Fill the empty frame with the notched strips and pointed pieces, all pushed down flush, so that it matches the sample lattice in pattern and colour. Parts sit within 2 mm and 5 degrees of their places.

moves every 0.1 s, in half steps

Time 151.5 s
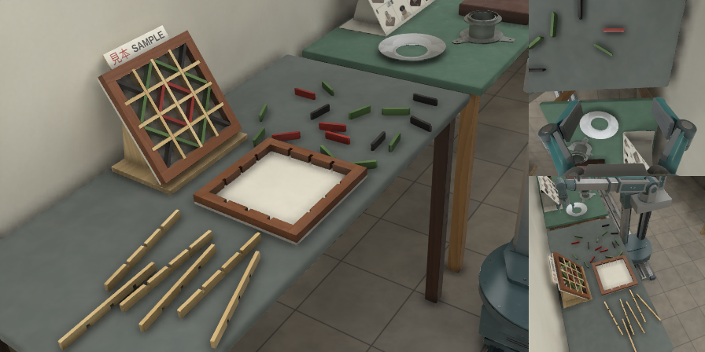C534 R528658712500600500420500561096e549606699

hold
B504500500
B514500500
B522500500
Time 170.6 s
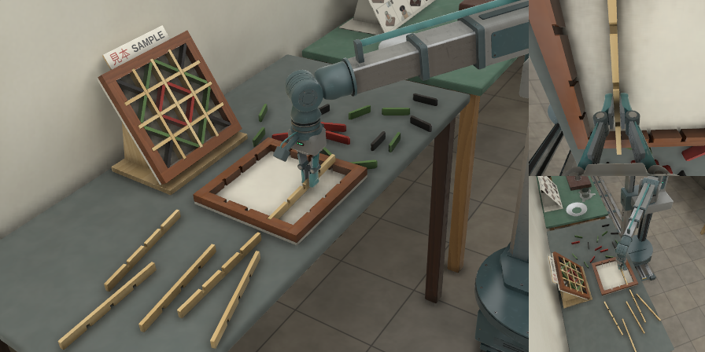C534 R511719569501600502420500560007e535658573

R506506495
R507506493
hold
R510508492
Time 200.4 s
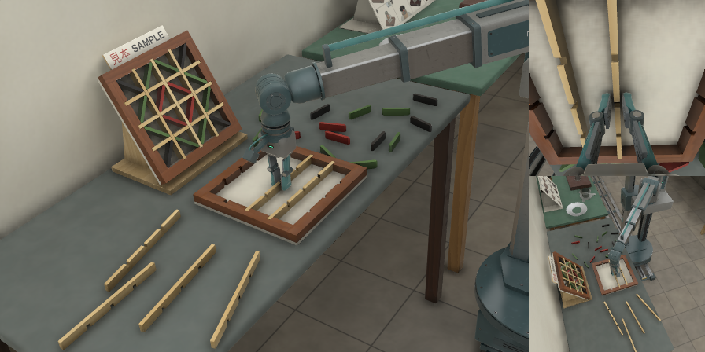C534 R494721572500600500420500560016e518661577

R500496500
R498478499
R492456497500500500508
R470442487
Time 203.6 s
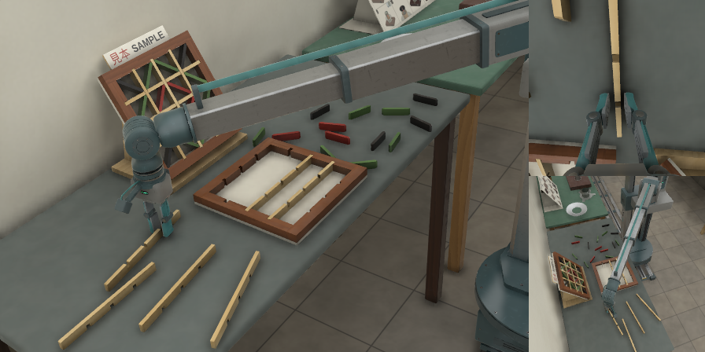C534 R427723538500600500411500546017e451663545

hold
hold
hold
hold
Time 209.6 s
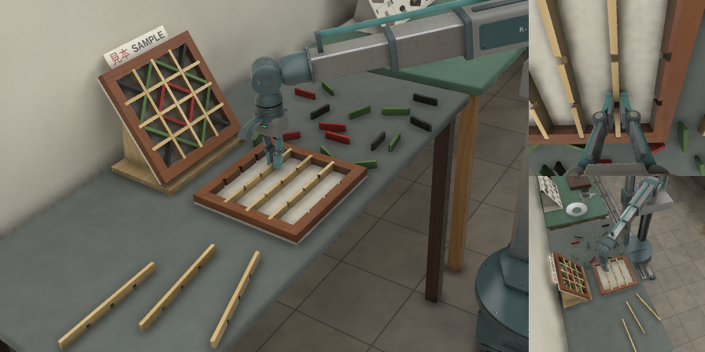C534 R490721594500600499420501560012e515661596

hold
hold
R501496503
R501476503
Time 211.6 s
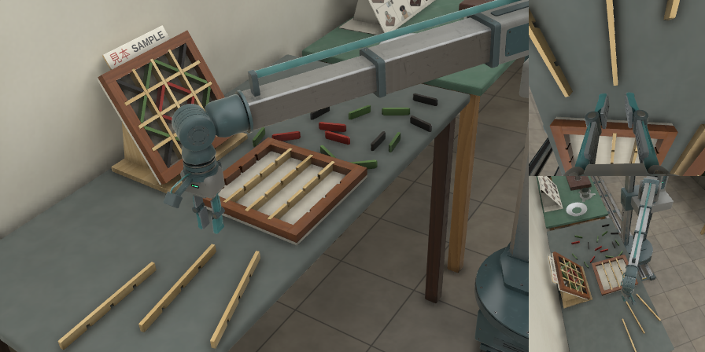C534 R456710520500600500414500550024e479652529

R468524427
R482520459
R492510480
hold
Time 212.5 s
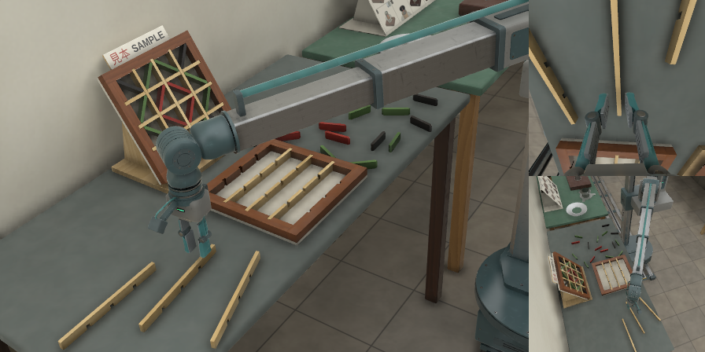C534 R450714508500600500413500549024e473655517

R457540436
R471548454
R485548473
R497534491
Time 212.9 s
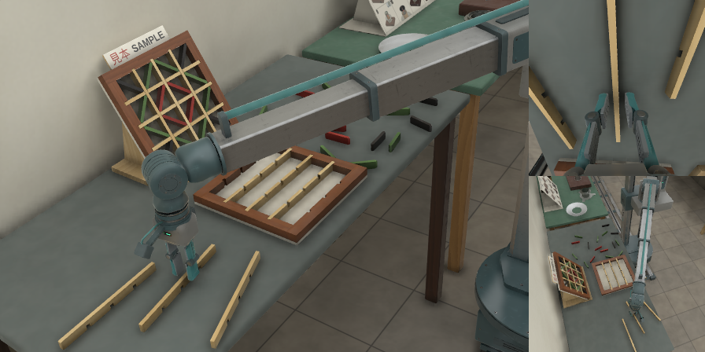C534 R445721499500600500413500549024e467661509

hold
R500508500
R500502500499500502476
hold
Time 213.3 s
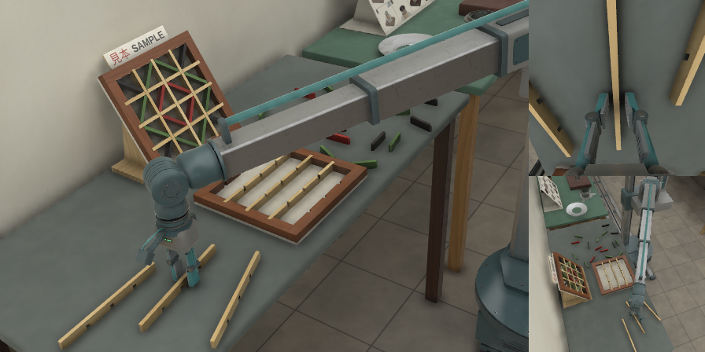C534 R445723499500600500413500549024e467664509

hold
hold
hold
hold
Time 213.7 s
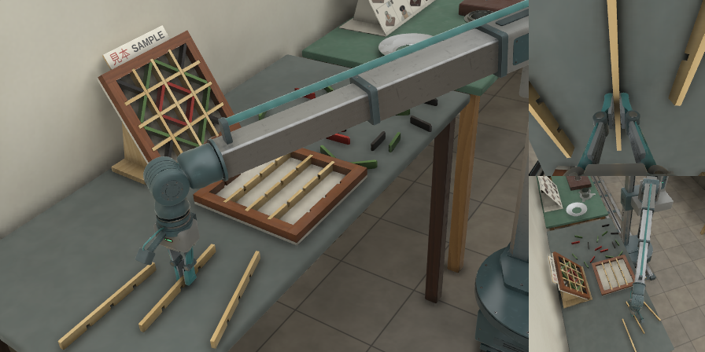C534 R445723499500600500413500549008e468664509

hold
hold
hold
hold
R500474500
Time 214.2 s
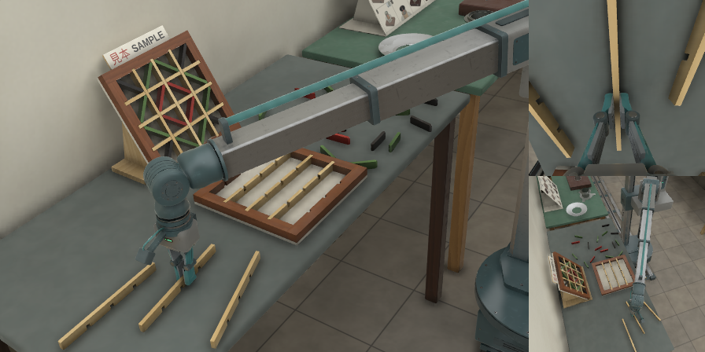C534 R445723499500600500413500549007e468664509

R502448504500498500500
R512422528501484498500
R528418558501466498500
R550434593501448498500
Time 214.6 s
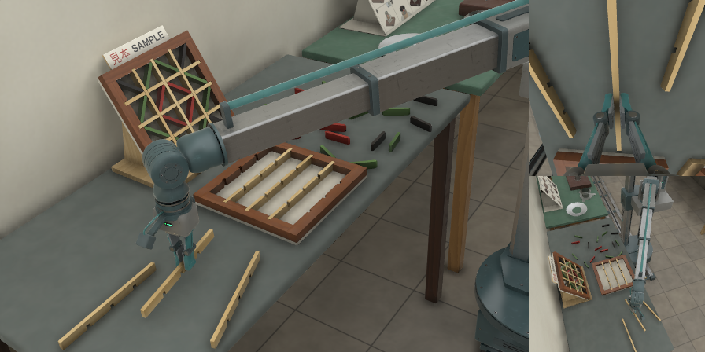C534 R446713502500600500409500542007e469655512

R569460615503436499500
R579484629503430499500
R580496638503426499500
R580500642503426499500
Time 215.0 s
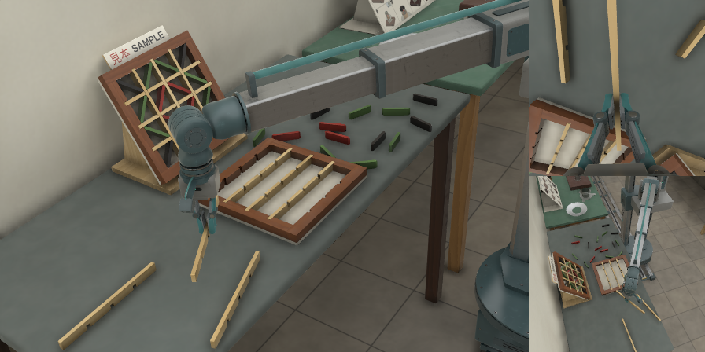C534 R458709522500600501400500507007e481650530

R580500645503426499500
R580496645504426501500
R579494646504426501500
R581496643504426501500
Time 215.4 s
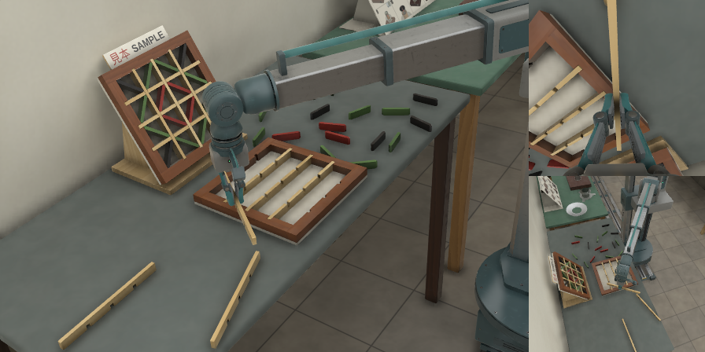C534 R471708545499600503406500466007e496650551

R582498639502426501500
R579506625502432501500
R572512608502438501500
R556522585503450502500
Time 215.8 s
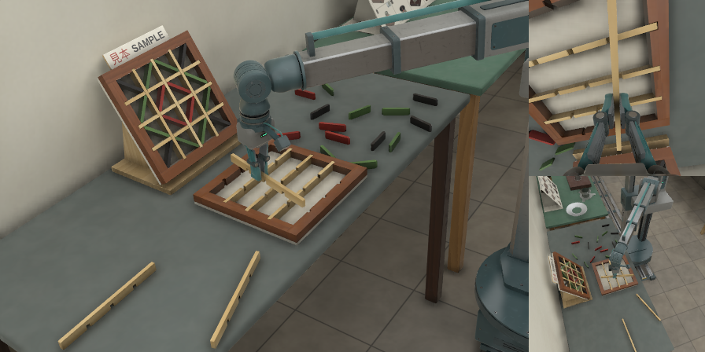C534 R484709566497600502426500432007e510650570

R541526564502462501500
R524522539502478501500
hold
R503504507
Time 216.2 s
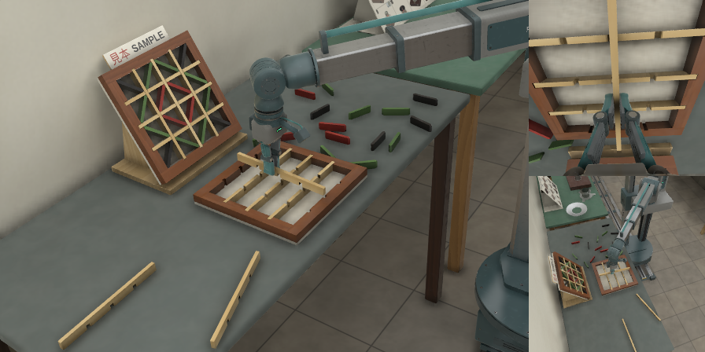C534 R489712575496600503439500421007e516653577

hold
hold
R498502503
R497504505
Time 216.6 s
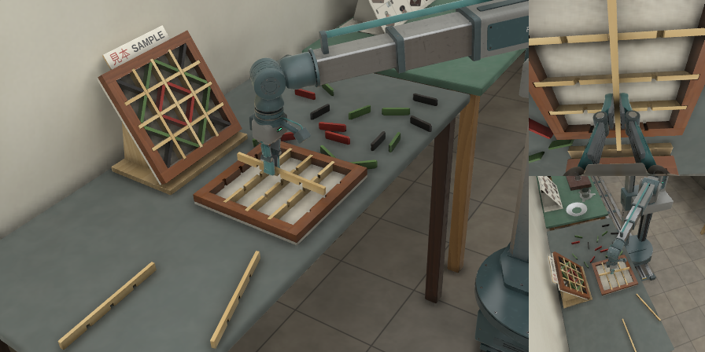C534 R489712575496600503439500421007e516653577

R495510504
R496514502
R497514501
R499512502500498500500
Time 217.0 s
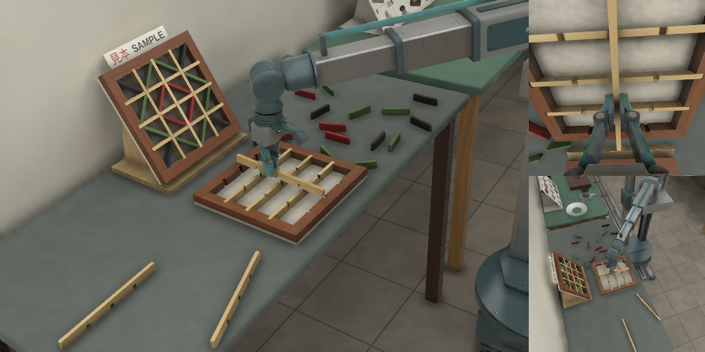C534 R489714575496600503439500421007e516655578

R501508503
R503506502502496501500
R503504502502494501500
R505504503
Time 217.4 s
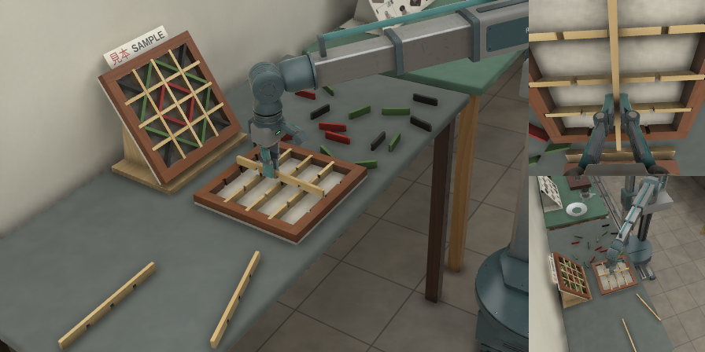C534 R489715576496600502439500420007e515656579

R503508502
R503510499502500501500
R504512498501502498500
R506512495
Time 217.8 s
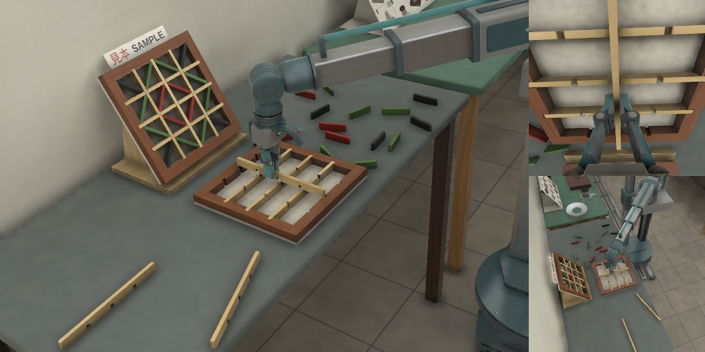C534 R489716576497600502440500420007e515656579

R507510497499502497500
R504508498
R498506499497500498500
R497504498498498496500
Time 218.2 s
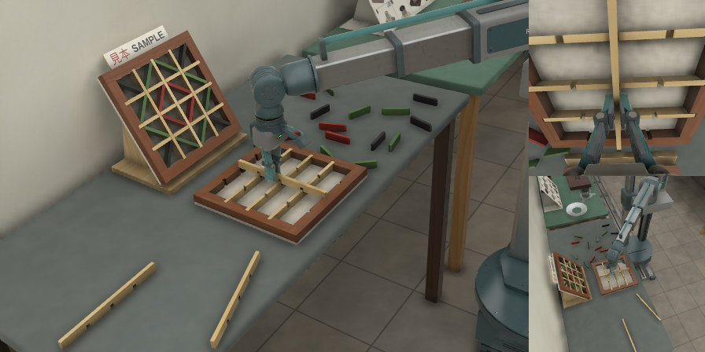C534 R489717575497600503440500420007e516658578

R495504497498496496500
R493502495
R496506499
R496510502498500499500
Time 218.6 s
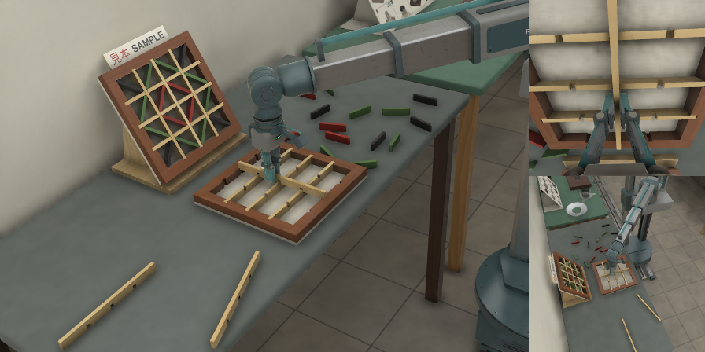C534 R489718575499600502440501420007e514658578

R498522503
R498530503497500498500
R498528503
R498526503498500499500
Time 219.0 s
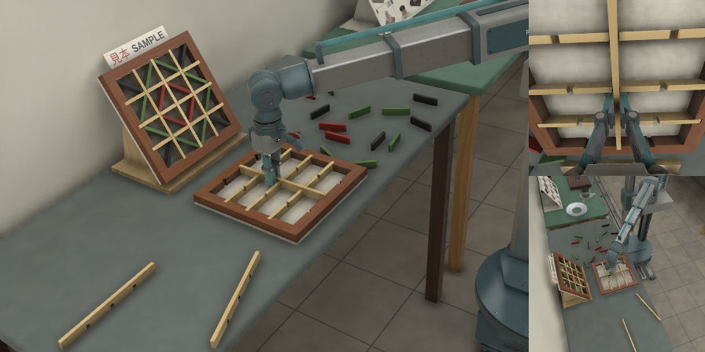C534 R489721576500600500440500420007e514661579

hold
R499508502
hold
hold
R499508502500500500514
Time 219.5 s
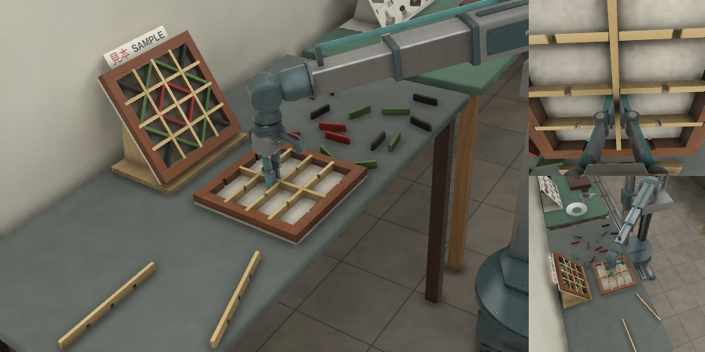C534 R489721576500600500440500420007e514661579

R499508502500500500509
hold
hold
R500488500
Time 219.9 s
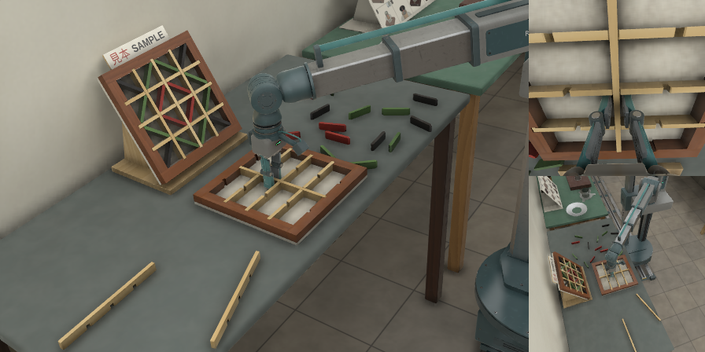C534 R489722576500600500440500420016e514662580

R498464499
R497442486500508500508
R496432461500524500500
R490442423500542500500
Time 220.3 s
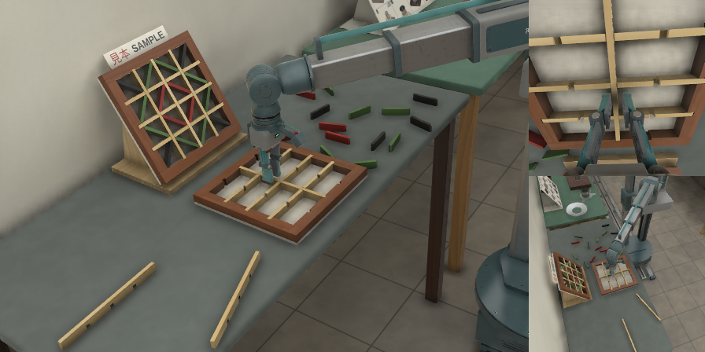C534 R489715574500600500437500422017e513656578

R481462383500558500500
R476482355500570500500
R472492343498576499500
R474498339498578499500
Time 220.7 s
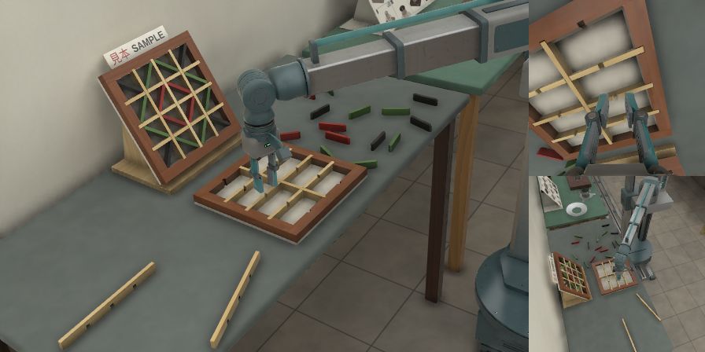C534 R485710553500600500414500449024e510652560

R473498338498578499500
R473500338500576500500
R472502340500576500500
R475504349500574500500
